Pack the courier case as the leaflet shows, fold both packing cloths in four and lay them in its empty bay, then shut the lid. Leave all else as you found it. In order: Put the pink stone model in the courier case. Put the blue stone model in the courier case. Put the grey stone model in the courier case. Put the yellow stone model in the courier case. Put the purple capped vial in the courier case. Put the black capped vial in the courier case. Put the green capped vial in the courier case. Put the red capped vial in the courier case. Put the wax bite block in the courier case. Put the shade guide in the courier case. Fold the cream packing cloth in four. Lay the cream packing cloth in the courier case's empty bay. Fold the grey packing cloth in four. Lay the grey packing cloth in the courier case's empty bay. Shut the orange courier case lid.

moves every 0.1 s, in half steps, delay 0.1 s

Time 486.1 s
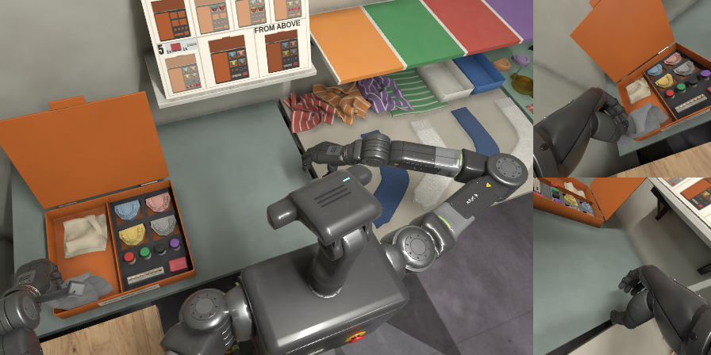C559 R554740400491599504410490542045t515517625i521577625m504577625r487578622l472579609e656690370 L400716304500600500541500409000t515458621i520443624m504446624r488448622l472446609e447668215

hold
hold
L497502508
L485518541
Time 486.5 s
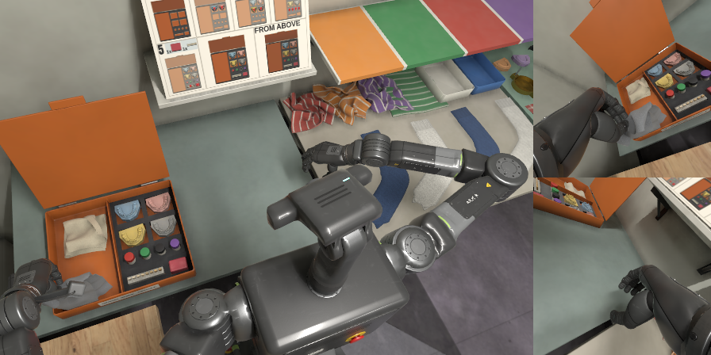C559 R554740400491599504410490542045t515517625i521577625m504577625r487578622l472579609e656690370 L400716304500600500541500409000t515458621i520443624m504446624r488448622l472446609e447668215

L473536574
L468552590
L470562588500502500500
L477566579500504502500
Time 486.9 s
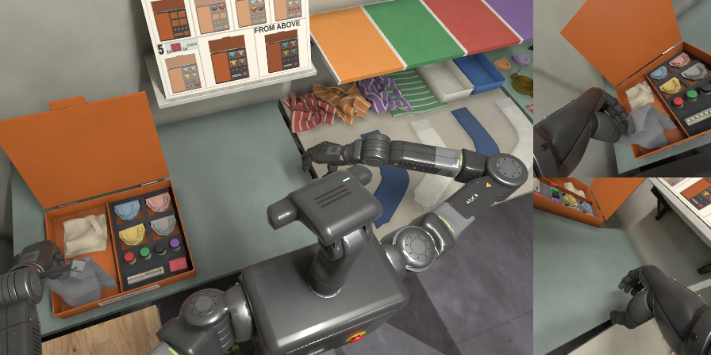C559 R554740400491599504410490542045t515517625i521577625m504577625r487578622l472579609e656690370 L394725319500600499541499409000t515458621i520443624m504446624r488448622l472446609e435668224

L479566569500504502500
L484560553
L487548537
L493526520
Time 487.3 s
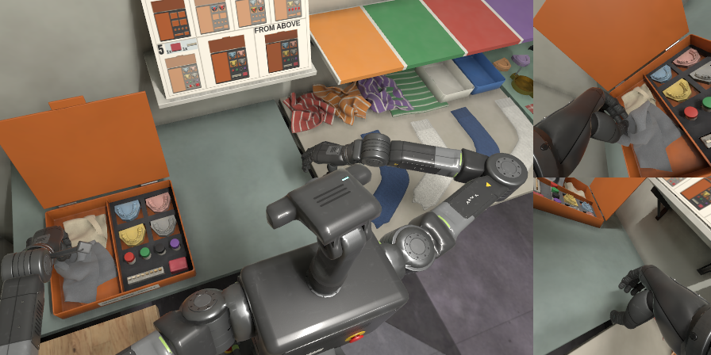C559 R554740400491599504410490542045t515517625i521577625m504577625r487578622l472579609e657690370 L390738332500600499539499408000t515458621i520443624m504446624r488448622l472446609e421673236

hold
L500498500
hold
hold
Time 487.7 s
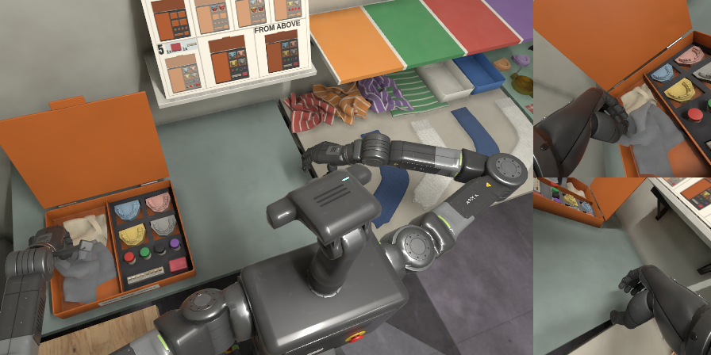C559 R554740400491599504410490542045t515517625i521577625m504577625r487578622l472579609e657690370 L389741333500600499539499408000t515458621i520443624m504446624r488448622l472446609e419674238

hold
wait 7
R502500502 L504478494
R504502502 L507458486
R506504502 L507450482
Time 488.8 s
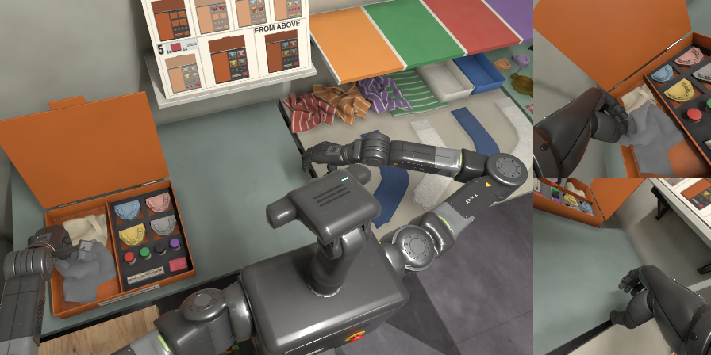C559 R554741400491599504410490542045t515517625i521577625m504577625r487578622l472579609e657690370 L389738332499600499539500408000t515458621i520443624m504446624r488448622l472446609e420674237

R506504502 L509452485500502500500
R504502502500502500500 L507452486
R504502502 L505450486
R504502502 L507450484
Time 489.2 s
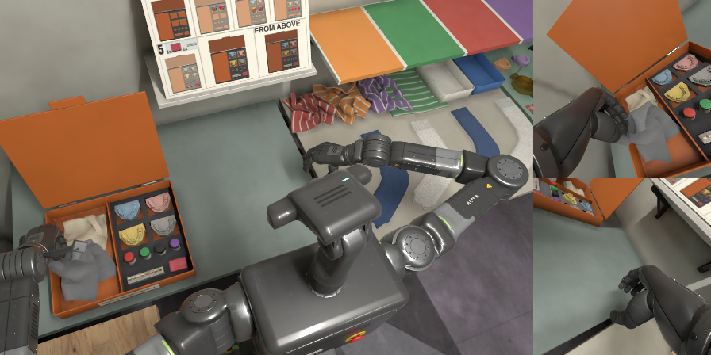C559 R555741400491599504410490542045t515517625i521577625m504577625r487578622l472579609e657690369 L391728328499600500538500408000t515458621i520443624m504446624r488448622l472446609e424671233

R504504502 L509450481
R504504502 L511450479
R504504502 L511448479
R504502504500502500500 L513448481
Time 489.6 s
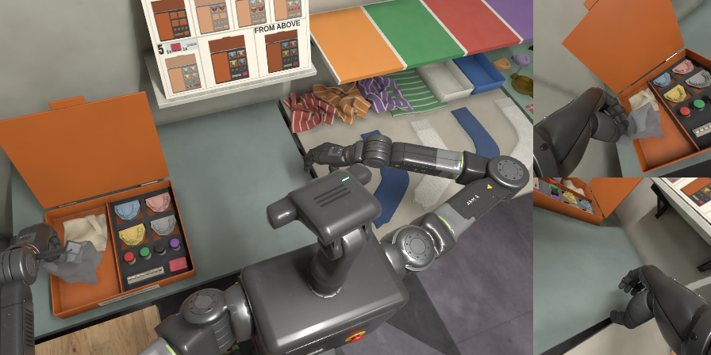C559 R556742400491599504410490543045t515517625i521577625m504577625r487578622l472579609e657691368 L393717324499600500538500408000t515458621i520443624m504446624r488448622l472446609e428669229

R502502504 L513450481
R502504504 L515450489
L518448497500502500500
R502502502 L522448501500504500500
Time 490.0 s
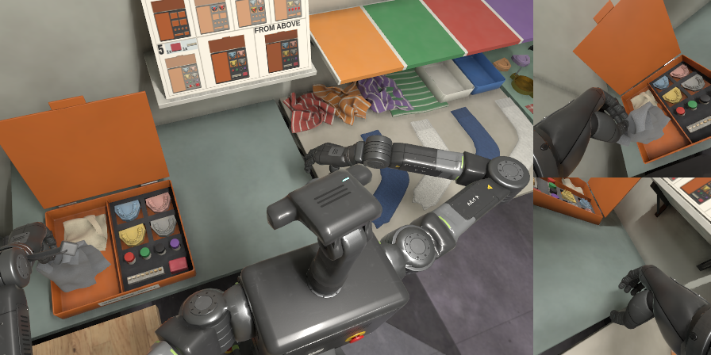C559 R556743401491599505410490543045t515517625i521577625m504577625r487578622l472579609e658691368 L396706320499600500538500408000t515458621i520443624m503446624r488448622l472446609e432668226

R502502502 L524450506500506498500
R504504502 L531464516500510498500
R504504504500502500500 L540478531500512500500
R502504504 L547490541500514500500
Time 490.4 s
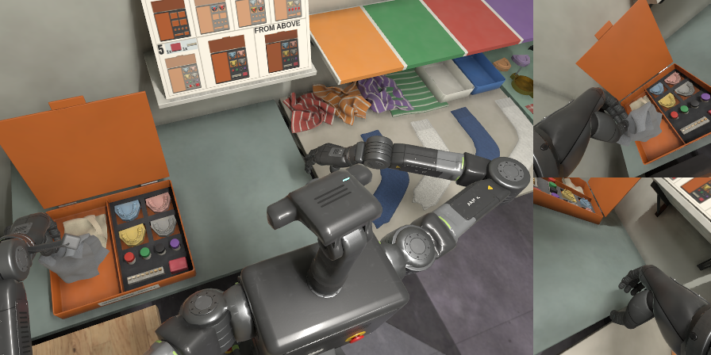C559 R557743401491599505411490543045t515517625i521577625m504577625r487578622l472579609e658691368 L402698322500600500533500406000t515458621i520443624m503446624r488448622l472446609e432667227

R502504504 L549496545500516500500
L551498547500518500500
R504502502 L551498546502516500500
R504502502 L551498546502516500500
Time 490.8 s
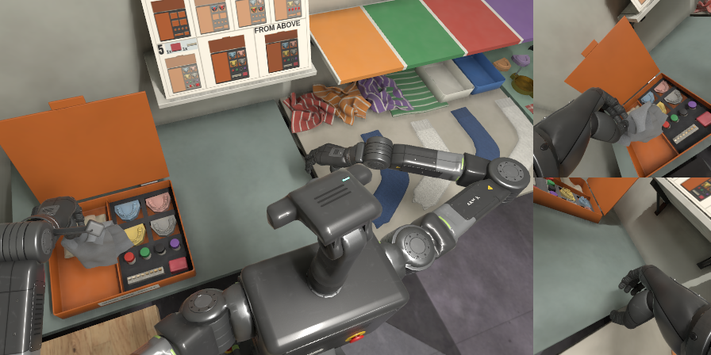C559 R557744401491599505411490544045t515517625i521577625m504577625r487578622l472579609e658691367 L413696331499600500521500402000t515458621i520443624m503446624r488448622l472446609e427667232

R502504502 L549496543502518500500
R502504502500502500500 L551498544502522498500
R502502502 L555500546502526498500
R502502502 L555502546500528500500e460520557
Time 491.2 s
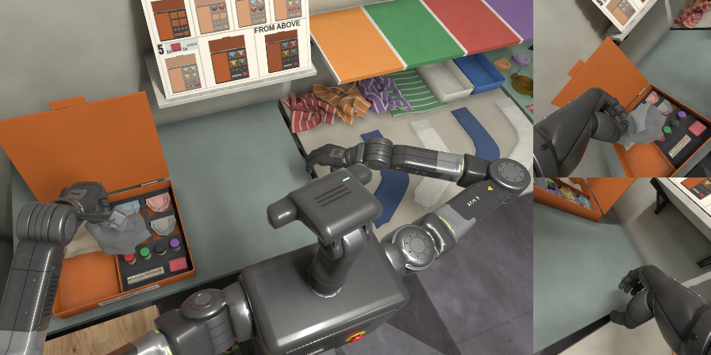C559 R558745401491599505411490545045t515517625i521577625m504577625r487578622l472579609e658692367 L424696340499600502507502400000t515458621i520443624m504446624r488448622l472446609e420670240

R504502502 L553500546500528500500e466512558
R504504500 L555498546500528498500e481486551
L555498546502530498500i500508497e497456540
R504502500500502500500 L557496544502530500500e505442538
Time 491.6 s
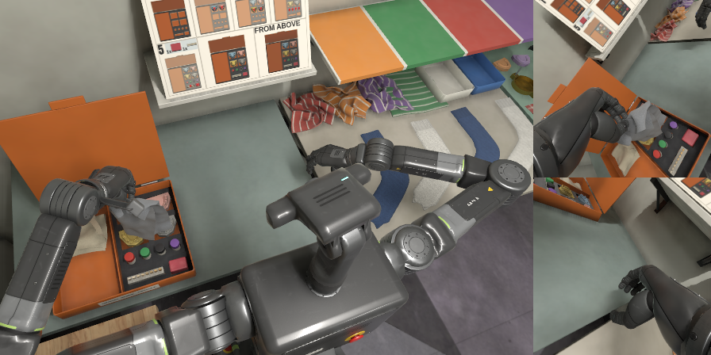C559 R558746401491599505411490545045t515517625i521577625m504577625r487578622l472579609e659692366 L435697350500600501486501401000t516458621i520443624m504446624r488448622l472446609e413671252

R504504502 L559498542502530498500e507442543
R504504502 L559500544502530498500e509446547
R502502504 L551500542502528498500
L532500528502518498500
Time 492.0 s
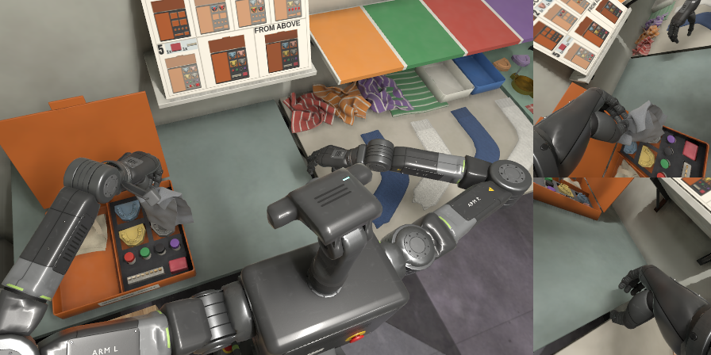C559 R559747401491599505412490546045t515517625i521577625m504577625r487578622l472579609e659692366 L448697359500600502464502407000t516458621i521443624m504446624r488448622l472446609e415658261

hold
hold
hold
hold
